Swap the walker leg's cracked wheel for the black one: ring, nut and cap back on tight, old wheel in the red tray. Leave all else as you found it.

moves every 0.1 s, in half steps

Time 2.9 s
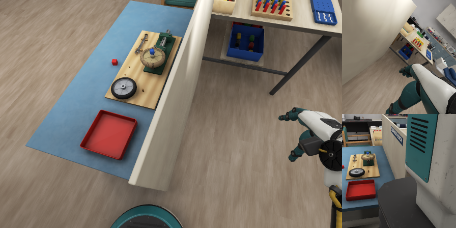C563 R580605286500600500514500599096t515488623i521606624m504606625r487607622l472604602e550582191

B494535477
B493538475
B492541472
B492544470
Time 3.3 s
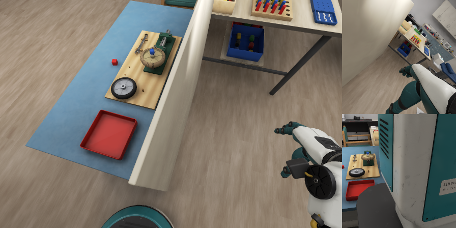C563 R573605275500600500522500598096t515488623i521606624m504606625r487607622l472604602e535582183

B492546469
B492550467
B491552465
B490555463
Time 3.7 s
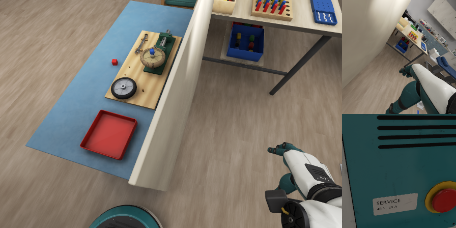C563 R562605261499600500531500595096t515488623i521606624m504606625r487607622l472604602e515582173

B490557462
B490560460
B490562458
B490563458
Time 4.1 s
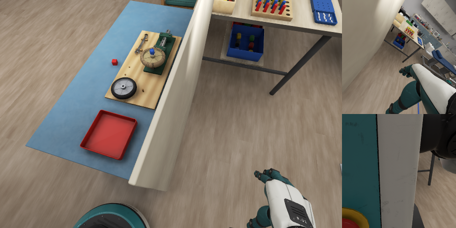C563 R547605247500600500542500591096t515488623i521606624m504606625r487607622l472604602e491582165

B489565456
B489566456
B489566456
B489567455
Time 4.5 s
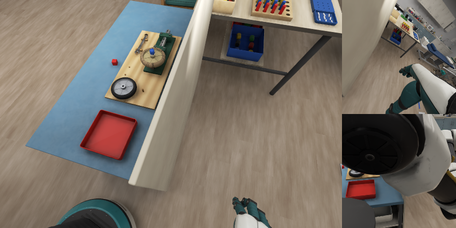C563 R528605233500600500554500584096t515488623i521606624m504606625r487607622l472604602e462582159

B489569453
B489569454
B489569454
B489569454
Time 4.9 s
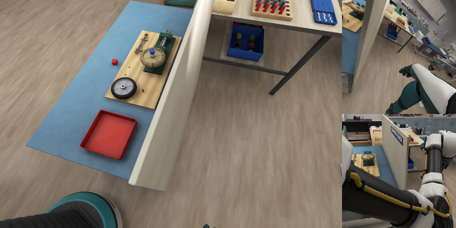C563 R507605220500600500565500576096t515488623i521606624m504606625r487607622l472604602e431582157

B489569454
B489569454
B489569454
B489567455
